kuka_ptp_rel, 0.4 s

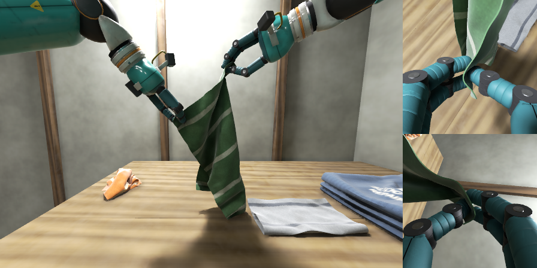R joints 127 72 -113 103 4 5 111, 589 -79 1256, 63 73 -27, 13 24 96, 0, tips 0 -6 146, 12 3 147, -12 6 148. L joints 77 53 -44 103 -101 68 -88, 546 52 1112, 44 -54 -71, -85 -52 -13, 0, tips 0 6 143, 12 -6 145, -12 -6 144. Torso joints 487. Base. Head 0 6. Camera 200 0 1108, 99 0 -10, 0 -100 0

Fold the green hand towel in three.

R: PTP_REL {A1 19.16, A2 -6.69, A3 -20.39, A4 5.43, A5 12.02, A6 -9.24, A7 10.68}
L: PTP_REL {A1 6.72, A2 -0.36, A3 -1.17, A4 -6.18, A5 6.34, A6 9.08, A7 -8.75}
